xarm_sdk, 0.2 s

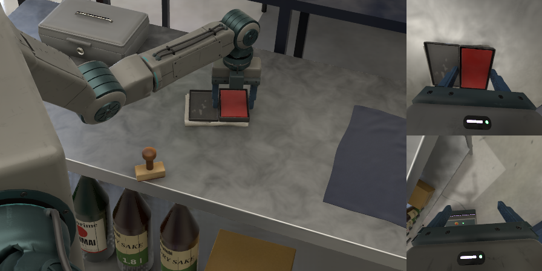R 724 -240 35, 0 0 -100, 0 -100 0, 110. L 655 470 24, 0 0 -100, 90 -43 0, 75. Camera 86 -509 975, 33 65 -69, 90 -42 3
right.set_servo_cartesian([724.3, -239.7, 35.5, 179.9, 0.1, 0.0])
right.set_gripper_position(850)
left.set_servo_cartesian([654.9, 469.7, 23.8, -179.8, -0.1, 64.7])
left.set_gripper_position(580)

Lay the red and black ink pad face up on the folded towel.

right.set_servo_cartesian([724.5, -239.6, 35.2, 179.9, 0.1, 0.0])
left.set_servo_cartesian([654.2, 469.6, 23.0, -179.7, 0.0, 64.7])
left.set_gripper_position(681)
